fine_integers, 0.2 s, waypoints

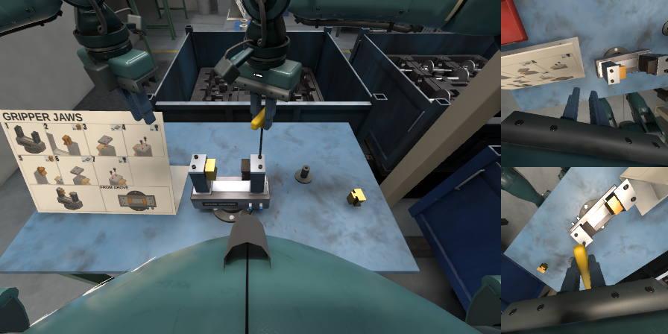R 445 -29 304, 0 0 -100, 51 86 0, 16. L 447 211 318, 0 0 -100, -43 -91 1, 18. Base. Head -1 51. Camera 106 -1 568, 63 -1 -77, -1 -100 0
44461,-2912,30429,8253,30291,-18,1609,44705,21102,31805,30609,-6829,-20,1836,0,0,0,-113,8844

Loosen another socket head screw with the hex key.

44407,-2887,30137,8246,30291,-14,0,44705,21094,31785,30610,-6830,6,1836,-7,-8,0,-113,8834
